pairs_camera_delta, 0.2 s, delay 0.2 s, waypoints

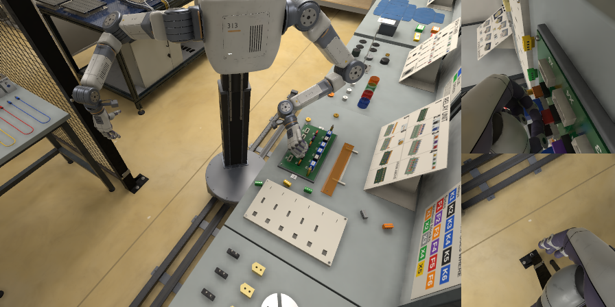R -526 -138 1166, 14 -9 99, -11 99 11, 96, tips 15 -12 123, 21 106 124, 4 106 125, -13 107 122, -28 104 102. L 337 4 1108, 76 64 16, 47 -69 55, 0, tips 17 -41 106, 19 -50 107, 6 -44 68, -9 -40 60, -21 -40 54. Base. Camera 910, -2 -63 -78

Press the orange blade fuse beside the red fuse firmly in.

R: position x=+1 y=+0 z=+0 rotation rx=-0.2 ry=+0.1 rz=-0.2 thumb thumb_x=+0 thumb_y=+0 thumb_z=+0 | L: position x=+0 y=-4 z=-5 rotation rx=+0.1 ry=-0.3 rz=+0.2 thumb thumb_x=+3 thumb_y=-18 thumb_z=-13 index index_x=+4 index_y=+17 index_z=-13 middle middle_x=+0 middle_y=-1 middle_z=-5 ring ring_x=-1 ring_y=-2 ring_z=-4 little little_x=+0 little_y=-1 little_z=-3 | base forward=+0 left=+0 turn_left=+0.0
